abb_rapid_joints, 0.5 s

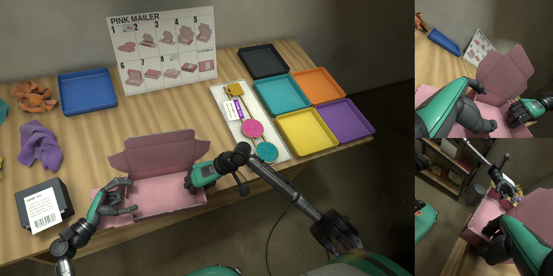R joints 31 32 -35 101 69 -78 -49, 439 -81 831, 1 0 -100, 9 100 1, 17, tips 16 35 123, 21 67 125, 4 67 125, -13 66 121, -28 63 109. L joints 3 16 4 88 105 -59 -10, 476 138 866, -3 -99 -11, -100 4 -8, 65, tips 17 -6 125, 23 -80 125, 8 -92 126, -10 -40 65, -22 -39 59. Torso joints 272. Base. Camera 182 103 1654, 45 -29 -84, -35 -93 13
T_ROB_R: MoveAbsJ [31.1,32.2,-34.6,100.9,68.9,-77.7,-48.5], vmax, fine, tool0;
T_ROB_R: g_MoveTo 17.0;
T_ROB_R: Set_thumb [15.5,34.7,122.5];
T_ROB_R: Set_index [20.9,66.5,125.4];
T_ROB_R: Set_middle [4.0,67.0,125.2];
T_ROB_R: Set_ring [-12.8,66.0,121.4];
T_ROB_R: Set_little [-27.7,63.0,109.0];
T_ROB_L: MoveAbsJ [3.3,16.2,3.8,87.9,105.1,-59.0,-9.6], vmax, fine, tool0;
T_ROB_L: g_MoveTo 65.0;
T_ROB_L: Set_thumb [16.8,-6.4,124.9];
T_ROB_L: Set_index [23.5,-80.4,125.3];
T_ROB_L: Set_middle [7.6,-92.4,125.7];
T_ROB_L: Set_ring [-9.7,-40.5,65.4];
T_ROB_L: Set_little [-21.8,-39.4,58.8];
Set_torso [272.5];
Set_base [0.0,0.0,0.0];

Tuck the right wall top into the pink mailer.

T_ROB_R: MoveAbsJ [28.4,32.9,-31.6,100.4,73.3,-75.0,-52.5], vmax, fine, tool0;
T_ROB_R: g_MoveTo 1.2;
T_ROB_R: Set_thumb [18.4,59.8,111.5];
T_ROB_R: Set_index [20.6,46.5,119.4];
T_ROB_R: Set_middle [3.9,54.9,121.3];
T_ROB_R: Set_ring [-12.0,62.6,120.4];
T_ROB_R: Set_little [-27.7,61.0,109.0];
T_ROB_L: MoveAbsJ [3.5,16.1,3.5,87.2,104.8,-59.0,-9.2], vmax, fine, tool0;
T_ROB_L: g_MoveTo 67.4;
T_ROB_L: Set_thumb [13.6,-4.8,124.5];
T_ROB_L: Set_index [23.5,-80.6,125.3];
T_ROB_L: Set_middle [3.2,-94.8,125.7];
T_ROB_L: Set_ring [-9.7,-40.4,65.0];
T_ROB_L: Set_little [-21.7,-39.4,58.9];
Set_base [0.0,-0.1,0.0];
